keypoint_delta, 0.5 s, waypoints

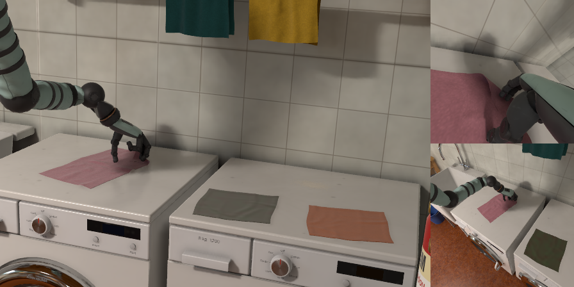R -237 606 1913, 3 100 1, 94 -3 35, 68, tips 15 3 124, 24 86 126, 5 86 125, -11 40 66, -27 38 60. Base. Camera 621, 1 28 96, 100 -5 0

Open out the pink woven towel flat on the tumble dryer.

R506503501487501497514500505t501492500i500508500m500510500r500500500l500499500 B500500500
